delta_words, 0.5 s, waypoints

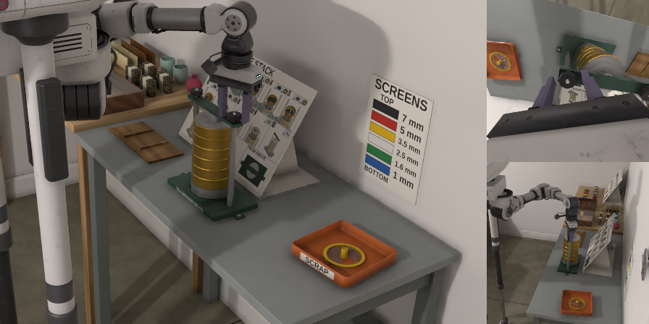R 14 705 1601, 0 100 0, -85 0 52, 50. Base. Camera 959, 2 46 89, 100 -5 0

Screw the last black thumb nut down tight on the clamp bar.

R left 1 up 52 open 40 B500500500
